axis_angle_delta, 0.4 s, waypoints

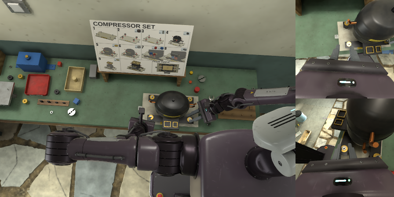R 325 73 60, -23 70 -67, 95 32 1, 21. L 291 305 130, 56 -10 -82, -17 -98 0, 32. Base. Camera -15 275 1339, 32 2 -95, 5 -100 0

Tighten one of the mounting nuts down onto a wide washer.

right position: 0.1 0.1 -0.1; rotation: -0.18 -0.18 -0.97 0.6; gripper: 1.8
left position: 0.0 0.0 0.0
base: 0.0 0.0 0.0
